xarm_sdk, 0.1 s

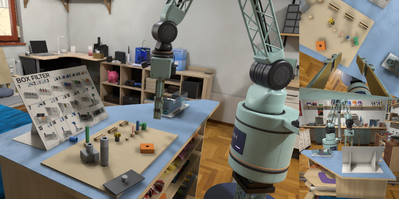R 571 56 122, 0 -3 -100, -25 -97 3, 66. Base. Camera 751 1014 465, -14 -95 -29, -99 13 6
arm.set_servo_cartesian([570.9, 56.2, 121.7, 178.3, -0.2, -14.3])
arm.set_gripper_position(318)
base.move(0.0, 0.0, 0.0)

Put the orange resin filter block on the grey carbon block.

arm.set_servo_cartesian([592.1, 111.4, 116.0, 179.8, 0.0, -10.3])
base.move(0.0, 0.1, 0.0)
